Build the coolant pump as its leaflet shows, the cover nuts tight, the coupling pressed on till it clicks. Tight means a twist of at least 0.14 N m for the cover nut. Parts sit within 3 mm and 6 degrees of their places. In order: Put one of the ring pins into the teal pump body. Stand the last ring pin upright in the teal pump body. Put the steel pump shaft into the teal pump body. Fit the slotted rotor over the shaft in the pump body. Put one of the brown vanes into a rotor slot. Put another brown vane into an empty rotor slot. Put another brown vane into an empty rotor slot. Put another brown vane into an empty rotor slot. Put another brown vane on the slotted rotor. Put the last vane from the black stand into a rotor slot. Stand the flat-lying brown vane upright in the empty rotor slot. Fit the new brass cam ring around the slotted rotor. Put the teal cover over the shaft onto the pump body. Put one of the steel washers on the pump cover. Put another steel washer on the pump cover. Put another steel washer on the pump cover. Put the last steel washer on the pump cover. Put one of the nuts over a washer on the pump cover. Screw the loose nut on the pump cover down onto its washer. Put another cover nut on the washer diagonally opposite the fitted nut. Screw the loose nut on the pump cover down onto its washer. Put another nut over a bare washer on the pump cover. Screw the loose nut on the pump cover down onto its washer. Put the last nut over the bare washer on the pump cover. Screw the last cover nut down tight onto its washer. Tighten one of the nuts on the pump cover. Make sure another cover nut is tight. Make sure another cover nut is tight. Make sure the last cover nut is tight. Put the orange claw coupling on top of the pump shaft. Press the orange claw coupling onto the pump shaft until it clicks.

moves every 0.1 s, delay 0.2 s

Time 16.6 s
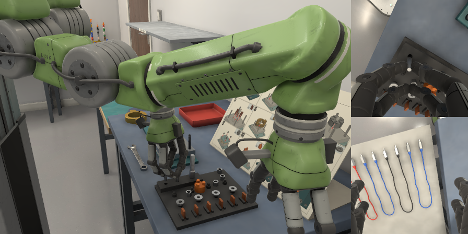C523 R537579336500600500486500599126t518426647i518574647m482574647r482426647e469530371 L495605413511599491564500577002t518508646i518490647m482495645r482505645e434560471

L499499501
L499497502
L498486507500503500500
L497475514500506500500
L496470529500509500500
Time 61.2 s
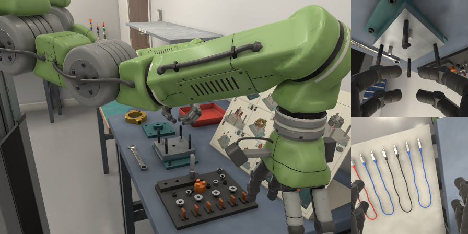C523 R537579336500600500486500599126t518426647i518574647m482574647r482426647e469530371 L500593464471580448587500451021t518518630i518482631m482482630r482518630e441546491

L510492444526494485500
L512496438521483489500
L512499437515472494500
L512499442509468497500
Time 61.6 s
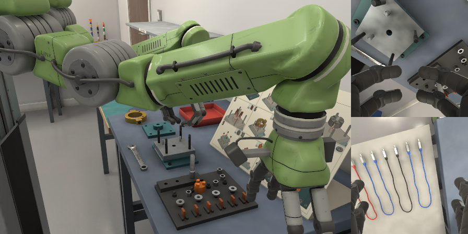C523 R537579336500600500486500599126t518426647i518574647m482574647r482426647e469530371 L504590443491598481591501459021t518518630i518482631m482482630r482518630e440549481

L510500450506469498500
L507500461504474498500
L504499472502481499500
L502499486500489500500
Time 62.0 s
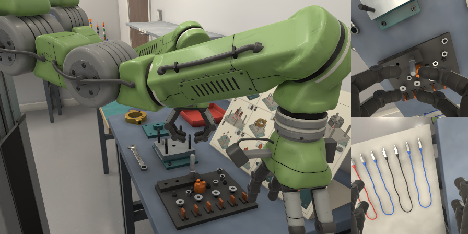C523 R538579336500600500486500599126t518426647i518574647m482574647r482426647e469530371 L509590422500600491600500500021t518518630i518482631m482482630r482518630e446548469

hold
hold
hold
hold
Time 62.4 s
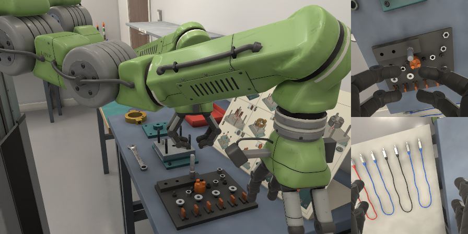C523 R537579336500600500486500599126t518426647i518574647m482574647r482426647e469530371 L510590418501600492600500510021t518518630i518482631m482482630r482518630e448547466

hold
Lt500502502i500498502m500498502r500503502
Lt500513511i500486511m500486511r500514511
Lt500533518i500466518m500466518r500534518
Lt500545514i500456514m500456514r500544514
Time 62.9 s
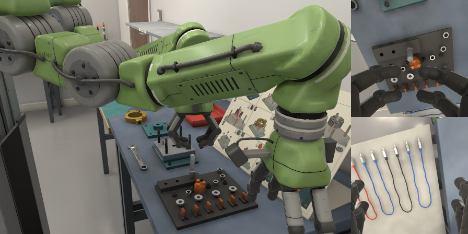C523 R537579336500600500486500599126t518426647i518574647m482574647r482426647e469530371 L510590418501600492600500509027t518521634i518479634m482479634r482521634e448547466

Lt500538506i500461506m500461506r500539506
Lt500526499i500473499m500473499r500527499
hold
hold
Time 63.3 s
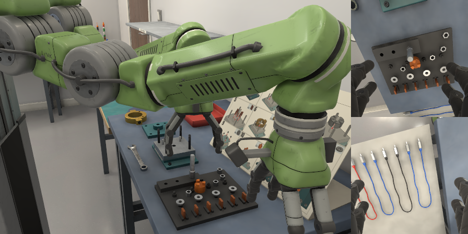C523 R537579336500600500486500599126t518426647i518574647m482574647r482426647e469530371 L510590418501600492600500509121t518568648i518432648m482432648r482568648e448547466

hold
L498500501t500491500i500506500m500506500r500494500
R499499501 L499501501t500487500i500512500m500512500r500488500
L499501501m500511500r500489500
L499501501t500492499i500510499m500511499r500490499
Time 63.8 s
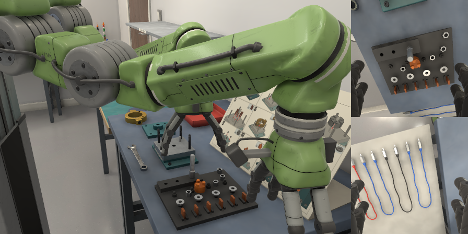C523 R537579336500600500486500599126t518426647i518574647m482574647r482426647e469530371 L510590418501600492600500509124t518569647i518429647m482430647r482570647e448547467

L498502501t500495499i500510499m500511499r500489499
L498502501t500495500i500511500m500511500r500489500
L499502501t500495500i500511500m500512500r500488500
Lt500493500i500512500m500513500r500487500
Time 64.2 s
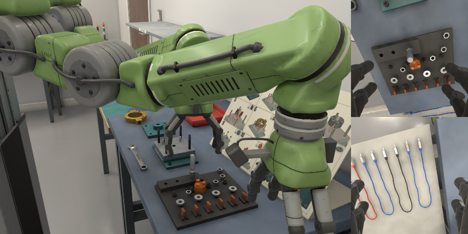C523 R537579336500600500486500599126t518426647i518574647m482574647r482426647e469530371 L510591418501600492600500509099t518558646i518444647m482445646r482556646e448548467

L499501501t500492500i500511500m500512500r500488500
L499502501t500492500i500512500m500512500r500488500
L498502501t500492500i500512500m500512500r500488500
L499502501t500491500i500512500m500512500r500488500
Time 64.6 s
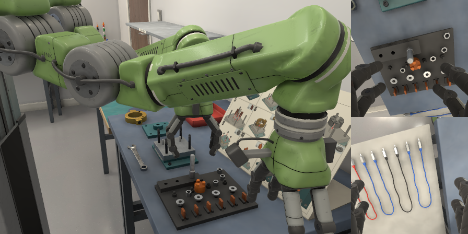C523 R537579336500600500486500599126t518426647i518574647m482574647r482426647e469530371 L510592418501600492600500509077t518550647i518457647m482459646r482542647e447548467

L499502501t500491500i500511500m500505500r500495500
L499502501t500489500i500505500m500505500r500495500
Lt500488500i500504500r500497500
L499501501t500499500i500503500m500504500r500496500
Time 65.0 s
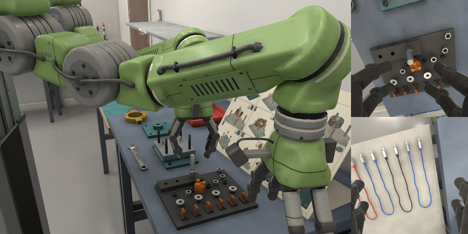C523 R537579336500600500486500599126t518426647i518574647m482574647r482426647e469530371 L510593418501600492600500509054t518539647i518470647m482470647r482531647e447548467

L499501501t500497499i500510498m500510498r500490498
Lt500496500i500501500m500501500r500499500
Lt500495499i500503499m500502499r500497499
Lt500493499i500505499m500505499r500494499
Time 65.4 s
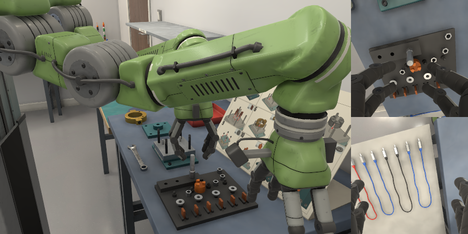C523 R537579336500600500486500599126t518426647i518574647m482574647r482426647e469530371 L510594418501600492600500509041t518533646i518476646m482476646r482524646e447548467

Lt500498501i500497501m500497501r500503501
Lt500500501i500496501m500496501r500504501
hold
hold
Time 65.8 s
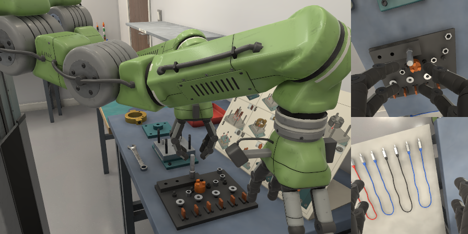C523 R537579336500600500486500599126t518426647i518574647m482574647r482426647e469530371 L510594418501600492600500509034t518526646i518477646m482477646r482523646e447548467

hold
hold
L499505500t500495500i500505500m500505500r500495500
L499510500
L499514501t500495500i500505500r500495500
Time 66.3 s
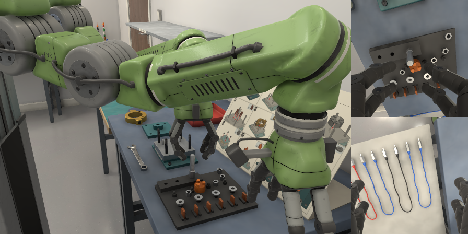C523 R537579336500600500486500599126t518426647i518574647m482574647r482426647e469530371 L510594418501600492600500509039t518528647i518473647m482473646r482527647e447548467

L499513501t500495500i500505500m500505500r500495500
L499511501t500495500i500505500m500505500r500495500
L499506501t500495500i500505500m500505500r500495500
Lt500495500i500505500m500505500r500495500
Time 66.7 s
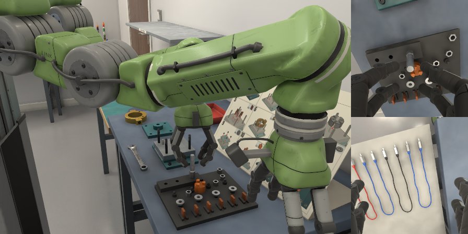C523 R537579336500600500486500599126t518426647i518574647m482574647r482426647e469530371 L510600418501600492600500509026t518521647i518479647m482479646r482521647e447550467

L499500501t500495500i500505500m500505500r500495500
Lt500495500i500505500m500505500r500495500
Lt500495500i500506500m500505500r500495500
Lt500495500i500506500m500505500r500495500
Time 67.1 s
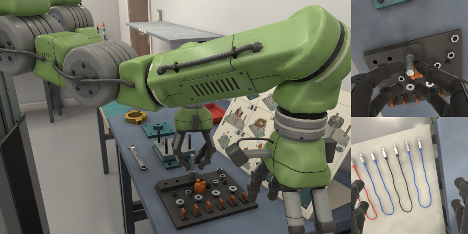C523 R537579336500600500486500599126t518426647i518574647m482574647r482426647e469530371 L510601418501600492600500509014t518515647i518485647m482484647r482515647e447550467

Lt500499500i500501500m500505500r500495500
Lm500505500r500495500
Lt500500499m500505500r500495500
Li500501499m500505500r500495500
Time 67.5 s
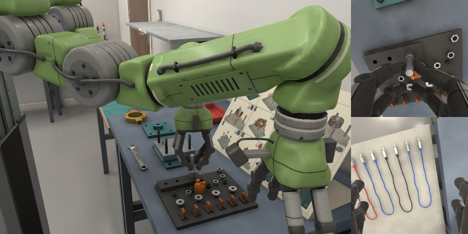C523 R537579336500600500486500599126t518426647i518574647m482574647r482426647e469530371 L510601418501600492600500509010t518512647i518487648m482490647r482510647e447550467

Lt500492497i500512495m500508496r500492496
L499497501t500480491i500528486m500523486r500476486
L499494501t500471483i500540474m500536473r500464473
L499491501t500470481i500542471m500537471r500462470
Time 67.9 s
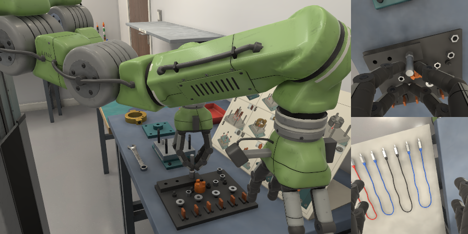C523 R537579336500600500486500599126t518426647i518574647m482574647r482426647e469530371 L510601418501600492600500509008t518512647i518488647m482494646r482506646e447550467

L498490501t500470481m500537472r500463471
L498489500
L499489500t500471482
L499492501
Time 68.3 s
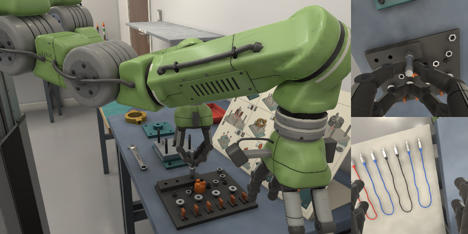C523 R537579336500600500486500599126t518426647i518574647m482574647r482426647e469530371 L510598418501600491600500509005t518510646i518489646m482495645r482505645e447549467

hold
hold
hold
L496494511500496500500
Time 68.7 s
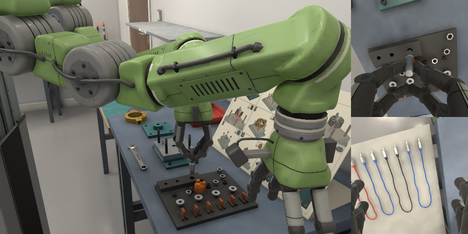C523 R537579336500600500486500599126t518426647i518574647m482574647r482426647e469530371 L510595418501600491600500509005t518510646i518489646m482495645r482505645e447549467

L493489523500491500500
R498498502 L490489537500486500500
R498498502500500499500 L488492548500483500500
L486495556499480501500
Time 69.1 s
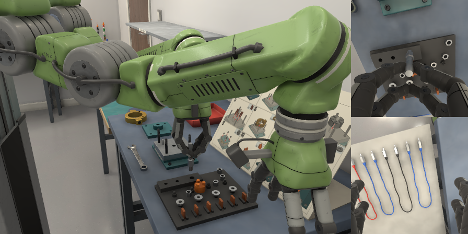C523 R537579336500600500486500599126t518426647i518574647m482574647r482426647e469530371 L509593424502600491598500518005t518510646i518489646m482495645r482505645e443550472

L485496560499479501500
L486496556500480501500
L487498550501482501500
L490505536501487501500
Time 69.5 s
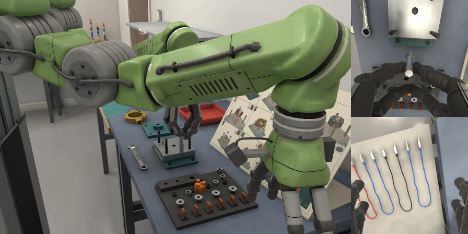C523 R537579337501600500486500599126t518426647i518574647m482574647r482426647e469530371 L503591447504599490590501544005t518510646i518489646m482495645r482505645e432554483

L494511523501491500500
L497509511501495500500
L498503504
hold
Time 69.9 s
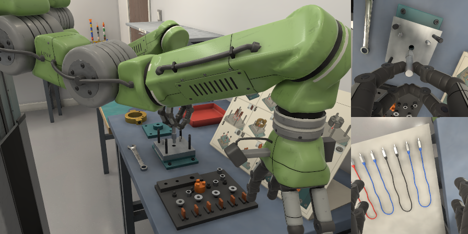C523 R537579336501600500486500599126t518426647i518574647m482574647r482426647e469530371 L500593460505599491581501559005t518510646i518489646m482495645r482505645e427556486

hold
L499501501
L499502502500500501500
L499503502
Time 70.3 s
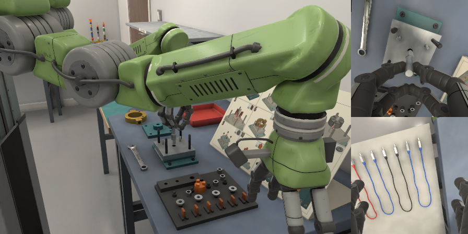C523 R537579336501600500486500599126t518426647i518574647m482574647r482426647e469530371 L500594460505600492580501559005t518510646i518489646m482495645r482505645e427556486

L499503501
L499504501
L499505501
L499505501
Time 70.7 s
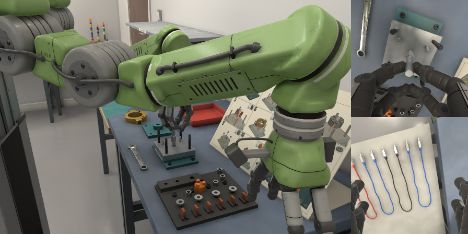C523 R537579336501600500486500599126t518426647i518574647m482574647r482426647e469530371 L500595460504600492580502559005t518510646i518489646m482495645r482505645e427556486

L499505500
L498505501
L499504501
hold
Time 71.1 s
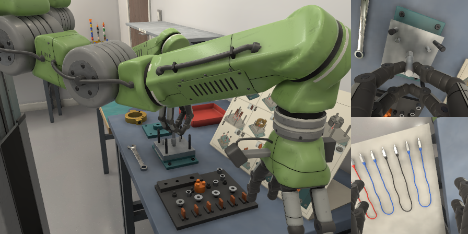C523 R537579336501600500486500599126t518426647i518574647m482574647r482426647e469530371 L500598460504600492580502559005t518510646i518489646m482495645r482505645e426557486

hold
hold
L498500501t500485492i500524488m500521488r500479488
L498501501t500499500i500501500m500501500r500499500
Lt500501500i500499500m500499500r500501500
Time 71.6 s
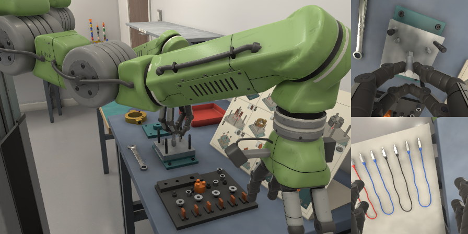C523 R537579336501600500486500599126t518426647i518574647m482574647r482426647e469530371 L500599460504600492580502560005t518510646i518489646m482495645r482505645e426557486

Lt500501500i500499500m500499500r500501500
Lt500502499i500499499m500499499r500501499
L499497501t500502499i500498499m500498499r500502499
L499486501t500509499i500492499m500489500r500511500
L499476501t500508500i500493500m500489501r500511501
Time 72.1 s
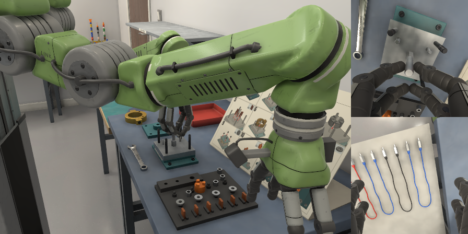C523 R537579336501600500486500599126t518426647i518574647m482574647r482426647e469530371 L500599460504600492580502560011t518513646i518486647m482493645r482507646e426557486

L499480501t500505501i500495500m500490501r500510501
L499492500499500500500m500495501
hold
L499499501
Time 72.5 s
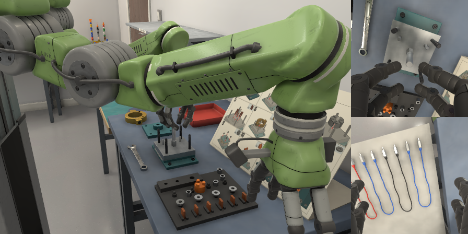C523 R537579336501600500486500599126t518426647i518574647m482574647r482426647e469530371 L500592460504600492580501560025t518521646i518480646m482482646r482518646e427555486

Lr500501500
L500499502500499500500t500503500i500497500m500496500r500504500
L503497510t500509500i500492500m500490500r500509500
L508495520501497500500t500514500i500486500m500485500r500514500
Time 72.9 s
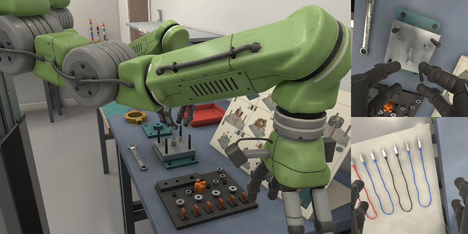C523 R537579336501600500486500599126t518426647i518574647m482574647r482426647e469530371 L500592460504600491580502560026t518521647i518479646m482480646r482520646e427555486

L514498532501496500500t500516500i500483500m500483500r500517500
L520504543501495500500
L526508551501494500500
L531510554501493499500
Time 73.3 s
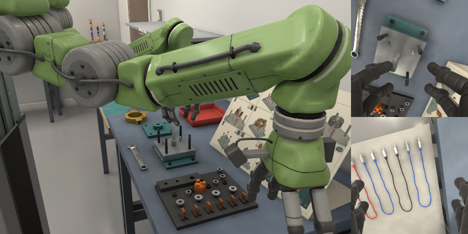C523 R537579336501600500486500599126t518426647i518574647m482574647r482426647e469530371 L506591472504600492577502564058t518537647i518463646m482464646r482536646e431554487

L537511553501493499500
L541511549501493499500
L547510544502493499500
L550510539502493499500
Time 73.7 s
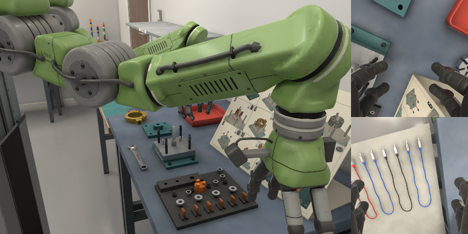C523 R537579336501600500486500599126t518426647i518574647m482574647r482426647e469530371 L521596494505600493570502571063t518539647i518460646m482461646r482539646e444552492

L549514533502494499500
L544519528501494499500
L531523520501495499500
L518524511501496498500
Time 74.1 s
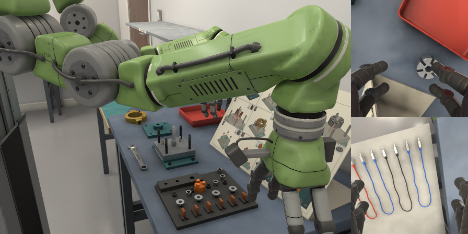C523 R537579336501600500486500599126t518426647i518574647m482574647r482426647e469530371 L541603508504600495564502577063t518539647i518460646m482461646r482539646e463545498

L507517504
hold
hold
hold
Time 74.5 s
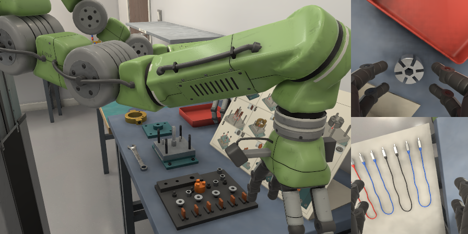C523 R537579336501600500486500599126t518426647i518574647m482574647r482426647e469530371 L547610511505600496561500579063t518539647i518460646m482461646r482539646e467543500

hold
hold
L499500500
L499500500
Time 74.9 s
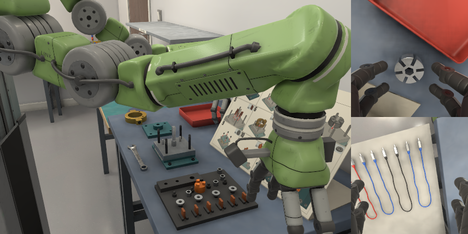C523 R537579336501600500486500599126t518426647i518574647m482574647r482426647e469530371 L547610511506600496561500579063t518539647i518460646m482461646r482539646e467543499

hold
L499499500
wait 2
L499504500t500495500i500505500m500505500r500495500
L500509500500499500500
